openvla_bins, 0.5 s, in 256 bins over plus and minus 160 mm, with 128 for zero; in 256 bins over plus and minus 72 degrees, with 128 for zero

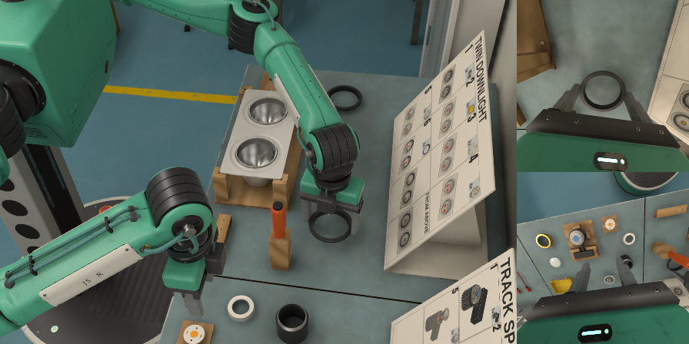R -86 178 975, 6 66 74, 19 -74 64, 50. L 143 97 1292, 6 67 74, 93 23 -29, 86. Base. Camera 1868, -6 -67 -74

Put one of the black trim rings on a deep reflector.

128 128 128 128 128 128 115 122 94 94 128 128 128 185 128 128 128
